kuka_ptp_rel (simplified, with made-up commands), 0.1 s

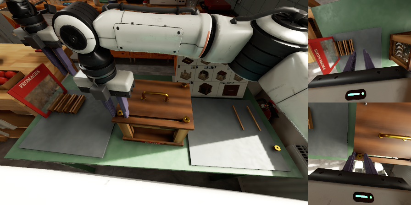R joints 98 -13 -86 82 97 -93 -83, 342 146 210, 0 0 -100, -5 -100 0, 34. L joints 118 57 -116 80 -75 90 19, 506 412 236, 0 0 -100, -1 -100 0, 27. Torso joints 404. Base. Head 6 53. Camera 144 8 545, 60 6 -80, 10 -99 0

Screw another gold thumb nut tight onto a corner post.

R: PTP_REL {A1 0.10, A2 -0.01, A3 0.26, A4 0.01, A5 -0.02, A6 -0.24, A7 -10.82}
L: PTP_REL {A1 0.17, A2 -0.05, A3 0.06, A4 -0.12, A5 0.07, A6 0.24, A7 -0.05}
SET_torso({t1 -1.9})
